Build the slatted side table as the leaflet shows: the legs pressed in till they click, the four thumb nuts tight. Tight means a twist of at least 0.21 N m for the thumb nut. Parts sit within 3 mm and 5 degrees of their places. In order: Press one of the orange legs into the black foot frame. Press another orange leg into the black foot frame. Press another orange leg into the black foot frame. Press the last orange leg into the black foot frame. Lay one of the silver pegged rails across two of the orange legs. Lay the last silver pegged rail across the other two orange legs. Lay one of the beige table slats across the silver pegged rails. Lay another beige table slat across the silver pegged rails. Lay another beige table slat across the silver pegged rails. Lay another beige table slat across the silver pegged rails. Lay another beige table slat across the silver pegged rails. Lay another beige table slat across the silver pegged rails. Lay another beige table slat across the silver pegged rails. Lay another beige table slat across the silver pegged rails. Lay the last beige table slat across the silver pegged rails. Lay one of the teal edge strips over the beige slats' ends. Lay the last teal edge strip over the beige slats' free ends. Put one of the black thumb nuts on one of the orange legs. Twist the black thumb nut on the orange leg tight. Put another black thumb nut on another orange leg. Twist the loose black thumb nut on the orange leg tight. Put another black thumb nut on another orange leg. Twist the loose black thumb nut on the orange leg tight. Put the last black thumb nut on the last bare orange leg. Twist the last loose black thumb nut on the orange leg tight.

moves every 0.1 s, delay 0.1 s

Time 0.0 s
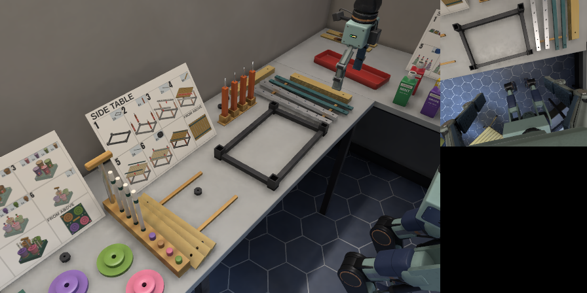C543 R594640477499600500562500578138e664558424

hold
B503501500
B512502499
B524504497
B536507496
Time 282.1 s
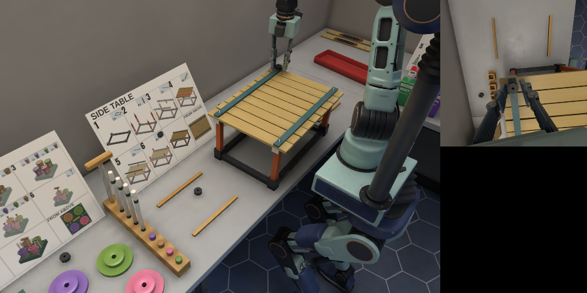C543 R555666548500600500591500459034e613577484

R499500500500448500500
R501500500500448500500e512505510
R500500500500446501500
R500500500499448501500
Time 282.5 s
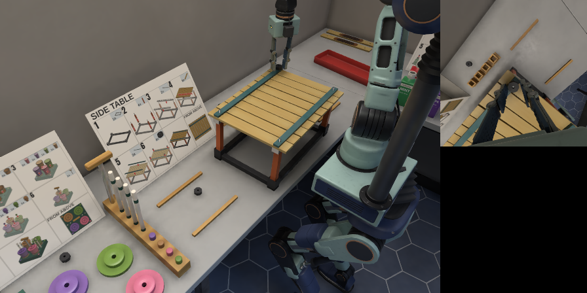C543 R555666548500600500593500538034e617579488

R500500500499447500500e514509515
R499500500500446500500
R500500501500448500500e516512517
R500500500500448500500
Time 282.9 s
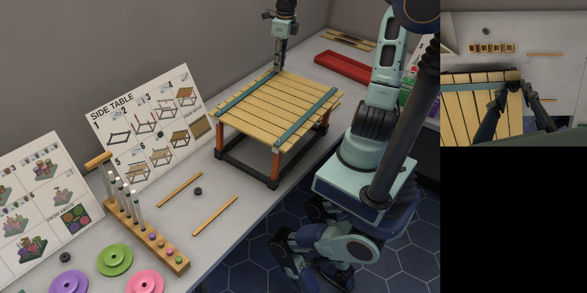C543 R555666548500600500538500592034e623582494

R500500500500447500500
R500500500500448500500e516517521
R500500500499447500500
R500500501499446500500
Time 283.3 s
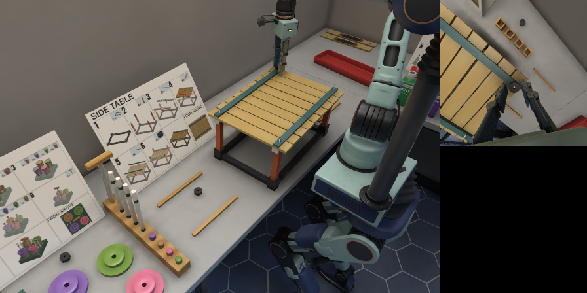C543 R555666548500600500460500592034e630589502

R500500500500449500500
R500500500500458500500
R500500500500470500500e506514513
R499500500500484500500
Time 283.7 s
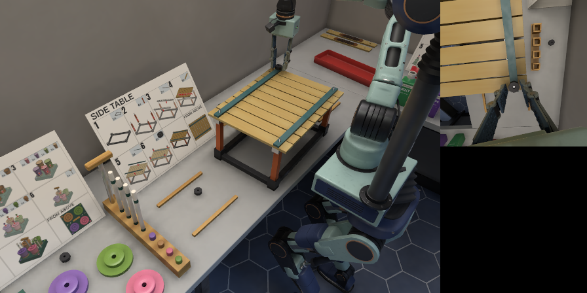C543 R555666548500600500411501545034e635596510

hold
hold
R500500500500500500466
hold
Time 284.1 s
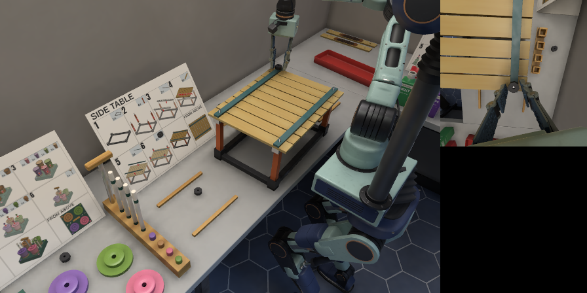C543 R555666548500600500407500537034e636599513

hold
hold
hold
hold
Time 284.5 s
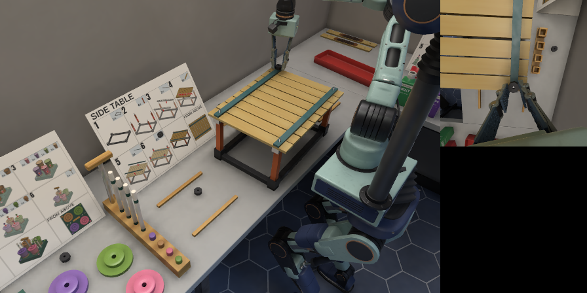C543 R555666548500600500407500537025e636599513

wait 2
R501500500500511500500
R501500500500524500500
R500501499500536500500
R500501499500546500500
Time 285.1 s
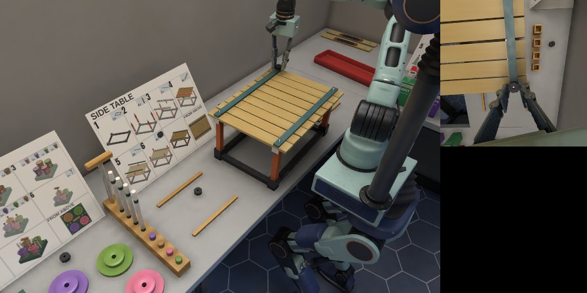C543 R555666548500600500419500558025e634595509

R501501499500550500500e489482482
R501501499500551500500
R501501499500551499500
R501501499500552499500e485485481
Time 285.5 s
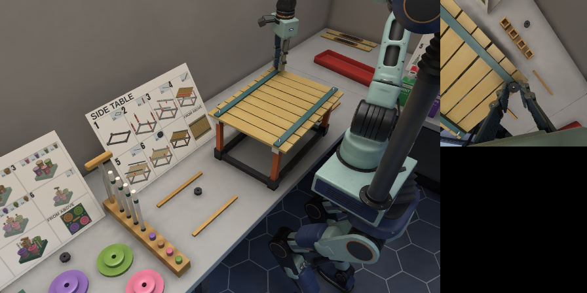C543 R555666548500600500479500598025e628587500

R501502499500551499500
R501502499500551499500
R501502499500551499500e485489484
R501502499500552499500
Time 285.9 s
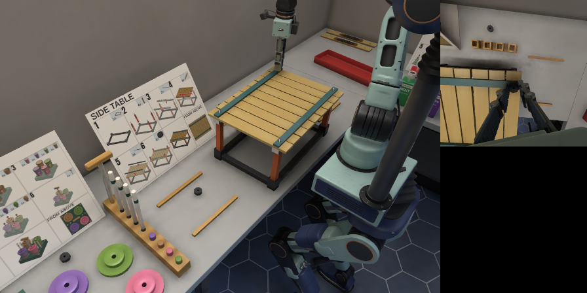C543 R555666548500600500544500590025e624582494

R501502499500551499500
R501502499500551499500e488494489
R501502499500551499500
R501502499500551499500
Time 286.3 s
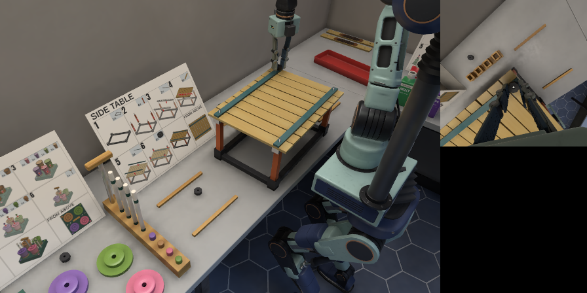C543 R555666548500600500594501534025e618579489

R501502499500550499500
R501503499500551499500e492498495
R501503499500552499500
R501503499499550499500
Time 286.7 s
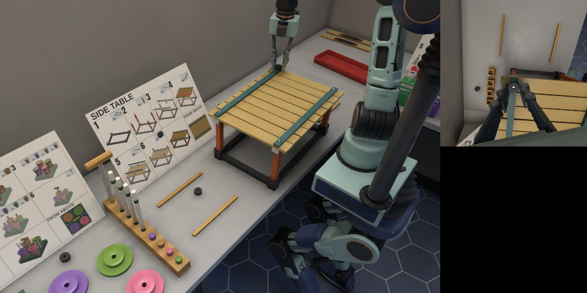C543 R555666548499600500591501458025e613577485

R501503499499546498500
R501503499500541498500
R501503499500536499500
R501503499500530499500e499500500
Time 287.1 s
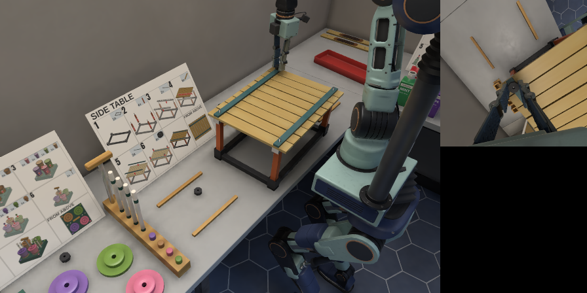C543 R555666548500600500544500410025e610576482

R501503499499525499500
R501503499499520500500
R501502499499512500500
R501502499500507499500
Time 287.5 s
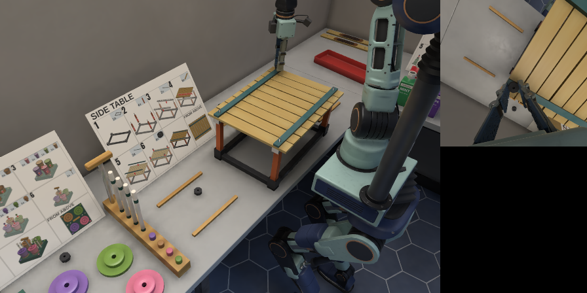C543 R555666548500600500507500400025e609576482

R501502499500505499500
R501502499499504500500
R501502499499504500500
R501502499499504500500
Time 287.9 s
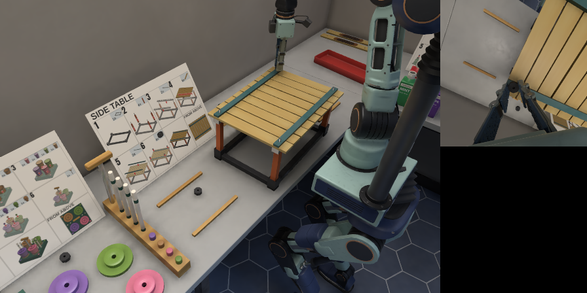C543 R555666548500600500502500400025e609576482

hold
hold
hold
hold
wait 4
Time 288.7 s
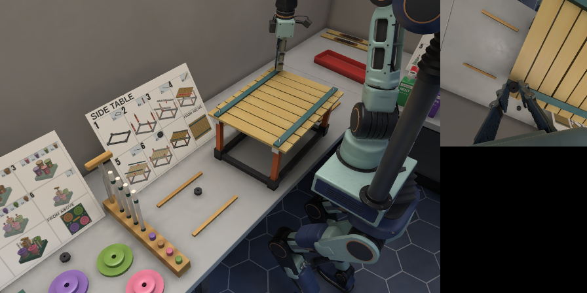C543 R555666548500600500499500400025e609576482

hold
R501502499499506499500
R501502499500511499500
R501502499500512500500
R501502499500510500500
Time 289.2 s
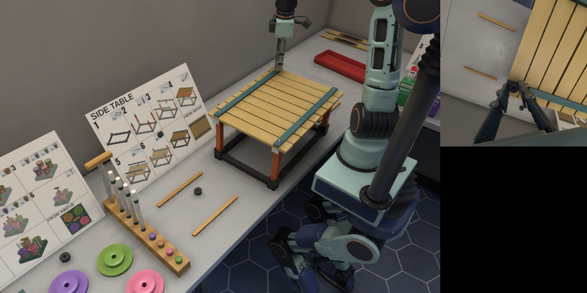C543 R555666548500600500490500400025e609576482

hold
hold
R501502499499502499500
hold
